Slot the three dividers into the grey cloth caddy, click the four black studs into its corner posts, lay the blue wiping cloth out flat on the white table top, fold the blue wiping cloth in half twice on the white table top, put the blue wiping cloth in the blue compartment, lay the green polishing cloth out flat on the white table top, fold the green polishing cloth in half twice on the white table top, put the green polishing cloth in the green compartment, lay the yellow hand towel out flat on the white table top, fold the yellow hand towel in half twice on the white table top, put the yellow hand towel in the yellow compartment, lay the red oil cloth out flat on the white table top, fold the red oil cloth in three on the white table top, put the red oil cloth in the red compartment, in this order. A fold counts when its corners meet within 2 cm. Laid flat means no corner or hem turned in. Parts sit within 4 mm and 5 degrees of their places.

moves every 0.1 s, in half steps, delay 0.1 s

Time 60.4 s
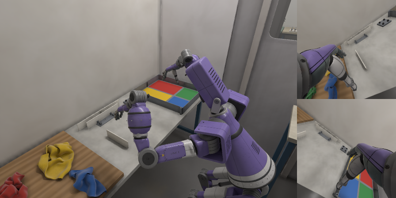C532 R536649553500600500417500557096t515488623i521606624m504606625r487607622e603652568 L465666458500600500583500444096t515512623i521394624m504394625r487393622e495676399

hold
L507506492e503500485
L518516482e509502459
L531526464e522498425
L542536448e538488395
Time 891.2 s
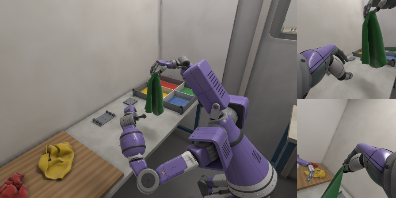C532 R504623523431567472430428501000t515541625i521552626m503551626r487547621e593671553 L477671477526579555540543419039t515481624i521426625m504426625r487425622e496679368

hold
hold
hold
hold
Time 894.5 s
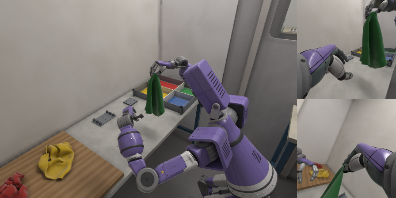C532 R503625523434567465430428494000t515541625i521552626m503551626r487547621e591672552 L476673477533578553541539417039t515481624i521426625m504426625r487425622e495679370

R494510501500478500500 L491510504497504486500
R494510501500480500500 L490510502497504486500
R494510501500480500500 L490510502495504487500
R495510503500480500500 L491508504495504487500m500501500r500501500
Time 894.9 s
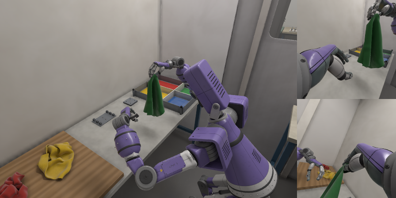C532 R502627523441567455432428483000t515541625i521552626m503551626r487547621e587674550 L474674477543575550542533415038t515480624i521427625m504426625r487425622e493680374

R495510503500480500500 L491508506497506486500
R494510501500478500500 L491508504497506484500
R494510501500478500500 L490508502497504486500
R494510501500480500500 L490508502497504486500
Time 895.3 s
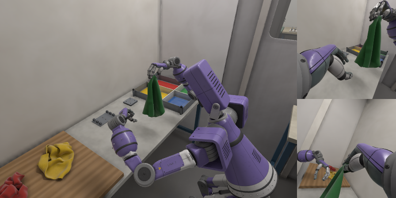C532 R501629523449567446436428472000t514541625i521552626m503551626r487547621e583674548 L472676478553571546541526413038t515480624i521427625m504427625r487426622e492681379

R494510501500480500500 L491510504497504486500
R494510501500480498500 L491512504497504486500
R494510501500480498500 L489514505495504487500
R494510501500480500500 L489512505495504487500r500501500
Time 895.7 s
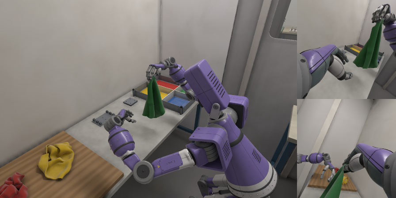C532 R501631523458566438441428463000t514541625i521552626m503551626r487547621e578672545 L471678479562566543541519411038t515480624i521427625m504427625r487426622e491682383

R492510502500478500500 L489510505497504486500t500499500i500501500m500501500
R492510502500480500500 L490512502497504486500
R494510499502484500500 L492510502497504488500
R498506498502488500500 L495506503498502492500
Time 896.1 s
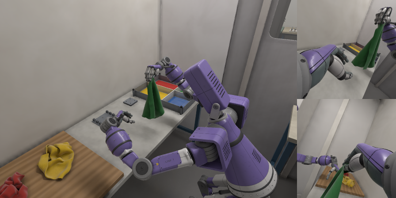C532 R499634523469566432448428454000t514541625i521552626m503551627r487547621e573667542 L469680479570560539540512409036t515479624i521427625m504428625r487427622e490683388

hold
L500500500
R500500500500500500500
hold
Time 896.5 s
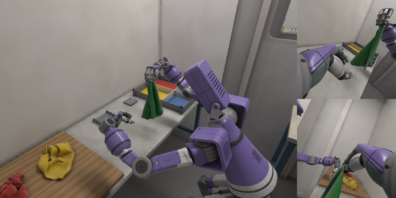C532 R499634523472567431450429451000t514541625i521552626m503551627r487547621e571665540 L468681480572558537539510409036t515479624i521428625m504428625r487427622e490683389

hold
hold
hold
hold
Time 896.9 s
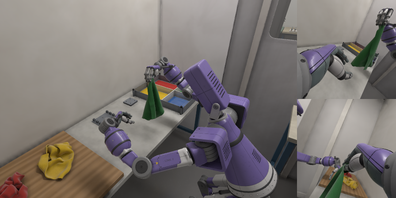C532 R499634523473567431451428451000t514541625i521552626m503551627r487547621e571665540 L468681480572558538539510409036t515479624i521428625m504428625r487427622e490683389

hold
hold
hold
hold
